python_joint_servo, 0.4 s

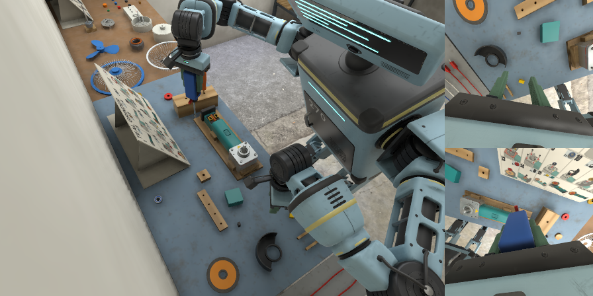R joints 125 54 -80 107 101 -106 15, 469 -280 278, 0 0 -100, 64 -77 0, 42. L joints 112 43 -82 127 -88 96 -124, 384 156 168, 0 0 -100, -47 -88 0, 44. Torso joints 420. Base. Camera 662 385 861, -25 -54 -81, -92 39 3
right.servo_j([2.190, 0.939, -1.392, 1.860, 1.769, -1.847, 0.260])
right.gripper.move(0.042)
left.servo_j([1.956, 0.751, -1.431, 2.223, -1.540, 1.675, -2.161])
left.gripper.move(0.044)
torso.move(0.420)
base.move(0.000, 0.000, 0.000)

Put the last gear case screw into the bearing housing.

right.servo_j([2.192, 0.929, -1.389, 1.870, 1.776, -1.848, 0.281])
right.gripper.move(0.032)
left.servo_j([1.956, 0.750, -1.431, 2.223, -1.541, 1.675, -2.159])
left.gripper.move(0.042)
